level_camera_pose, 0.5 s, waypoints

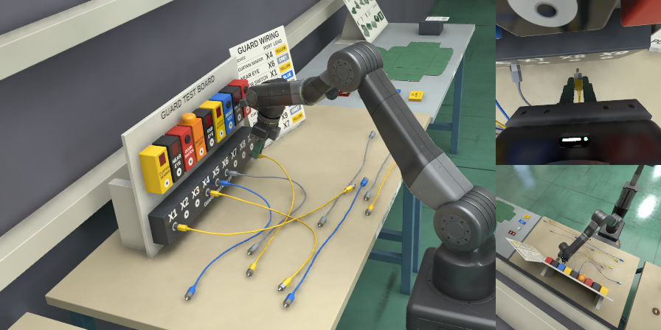R -54 828 1664, -34 93 15, 42 0 91, 15. Base. Camera 914, -5 46 89, 100 10 0
R486707666466593515542500591015 B500500500

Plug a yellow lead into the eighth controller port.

R481707668467593515541500591000
